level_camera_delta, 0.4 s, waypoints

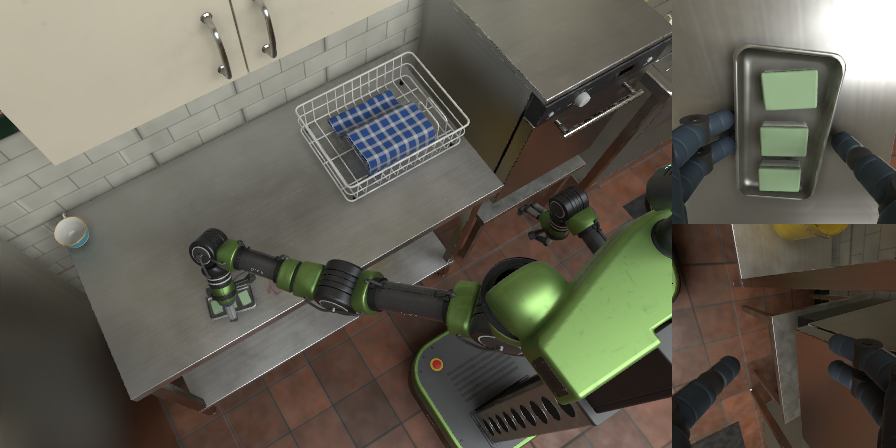R 549 1530 676, -25 87 43, -44 -50 74, 70, tips 0 -44 145, 12 43 147, -12 43 147. L -324 1442 414, -5 100 -2, 32 0 -95, 77, tips 0 47 146, 12 -47 147, -12 -47 146. Camera 2360, -2 91 41, 100 3 0

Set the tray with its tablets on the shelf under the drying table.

R500500500500500500499t500500500i500501500m500501500 L500500500500500500507t500504500i500497500m500497500
